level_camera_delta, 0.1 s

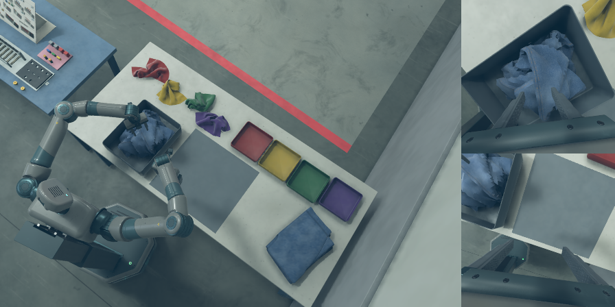R -247 1894 541, 0 100 0, 91 0 -42, 128. L -455 2023 869, 0 100 0, 87 0 49, 70. Base. Camera 2976, 5 94 34, 100 -5 0

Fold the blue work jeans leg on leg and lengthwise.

R500500500500500500500 L500537501
